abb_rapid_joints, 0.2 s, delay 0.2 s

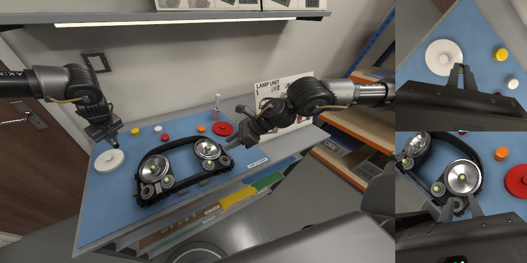R joints 119 62 -118 135 -43 2 -76, 445 -228 120, 27 53 -81, 87 -49 -3, 34. L joints 116 21 -121 96 -72 6 24, 597 239 102, 22 17 -96, 68 -73 3, 12. Torso joints 668. Base. Head -14 43. Camera 131 -20 519, 71 -18 -68, -25 -97 0
T_ROB_R: MoveAbsJ [118.9,61.7,-117.8,134.8,-43.4,2.0,-76.2], vmax, fine, tool0;
T_ROB_R: g_MoveTo 33.6;
T_ROB_L: MoveAbsJ [116.1,21.3,-120.9,96.3,-72.4,6.3,24.4], vmax, fine, tool0;
T_ROB_L: g_MoveTo 12.2;
Set_torso [667.8];
Set_base [0.0,0.0,0.0];
Set_head [-14.3,42.9];

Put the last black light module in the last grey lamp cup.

T_ROB_R: MoveAbsJ [123.0,62.7,-120.6,130.4,-53.3,-1.9,-62.1], vmax, fine, tool0;
T_ROB_L: MoveAbsJ [121.6,18.5,-119.1,114.4,-70.9,12.8,61.3], vmax, fine, tool0;
T_ROB_L: g_MoveTo 0.0;
Set_head [-14.3,42.8];
